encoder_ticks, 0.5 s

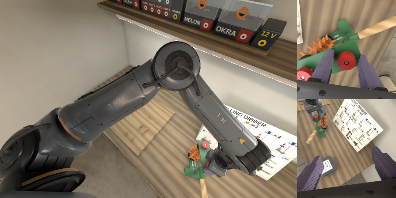R joints 144 65 -131 81 -65 54 -151, 542 -398 553, 30 66 -69, 94 -10 32, 94. L joints 111 1 -129 91 -52 21 -69, 483 5 225, 0 0 -100, -93 -36 0, 48. Torso joints 675. Base. Camera 200 63 840, 32 52 -79, 85 -53 0
3689,2782,559,2967,1313,2665,335,94,3311,2055,585,3079,1461,2283,1263,48,675,0,0,2048

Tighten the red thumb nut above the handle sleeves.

3689,2782,559,2967,1313,2665,336,94,3386,2143,634,3195,1411,2292,1352,48,674,0,0,2048
